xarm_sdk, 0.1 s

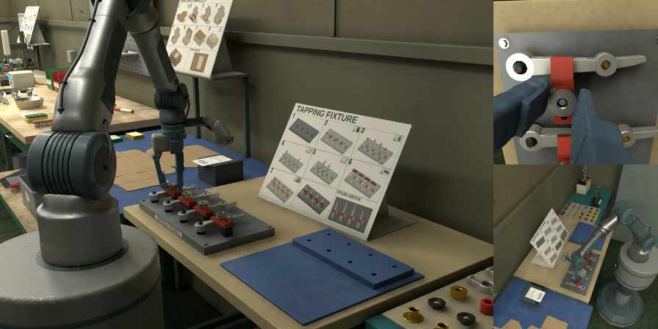R 445 323 66, 0 0 -100, 91 -42 0, 26. Base. Camera -344 -984 560, 60 75 -28, 78 -63 -3
arm.set_servo_cartesian([445.3, 323.0, 66.3, 179.9, 0.1, 65.4])
arm.set_gripper_position(245)
base.move(0.0, 0.0, 0.0)

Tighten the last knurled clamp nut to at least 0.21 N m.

arm.set_servo_cartesian([445.3, 322.4, 66.9, 180.3, -0.1, 63.2])
arm.set_gripper_position(0)
base.move(-0.2, 0.1, 0.0)
